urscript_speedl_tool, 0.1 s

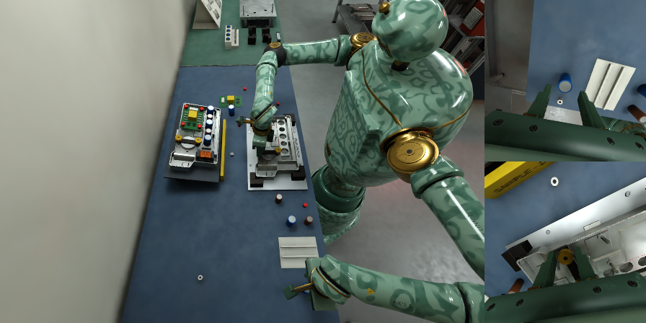R 61 733 533, 1 100 0, 20 0 98, 33. L 182 731 53, 0 100 0, -1 0 100, 47. Base. Camera 819, -1 84 55, 100 1 0

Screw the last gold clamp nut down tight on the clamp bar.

speedl(in_tool([0.001, 0.003, 0.004, 0.00, 0.00, -2.22]), a=5) # right
rq_move(179) # right
speedl(in_tool([0.000, 0.000, 0.000, 0.00, 0.00, 0.00]), a=5) # left
rq_move(146) # left
set_base([0.000, 0.000, 0.00])
